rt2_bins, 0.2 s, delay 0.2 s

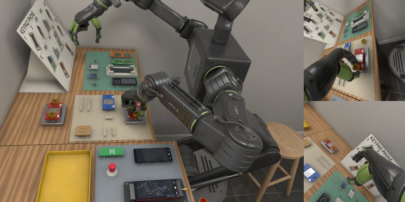R 531 0 221, 0 0 -100, 94 35 0, 62, tips 15 8 124, 24 85 125, 7 85 125, -10 41 66, -21 39 60. L 328 201 45, 0 0 -100, -57 82 0, 29, tips 15 -25 125, 24 -70 125, 6 -69 125, -10 -40 66, -21 -39 59. Camera 374 932 656, -11 -79 -60, -99 4 12

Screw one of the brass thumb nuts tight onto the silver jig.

0 128 128 128 128 128 128 88 128 128 128 128 128 128 128 128 128 128 128 128 128 128 128 128 128 128 128 128 128 207 128 126 128 128 129 128 128 130 128 128 128 128 128 128 128
